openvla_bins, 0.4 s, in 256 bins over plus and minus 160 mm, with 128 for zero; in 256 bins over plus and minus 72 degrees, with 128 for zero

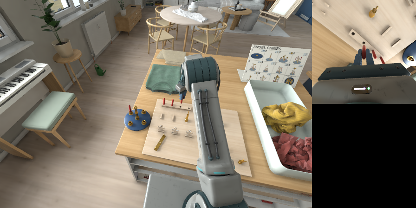R 175 -43 928, 0 67 74, -82 42 -38, 11. Base. Head 10 48. Camera 782, 0 -67 -74

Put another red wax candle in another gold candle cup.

106 107 100 128 128 128 0 128 128 128 128 128
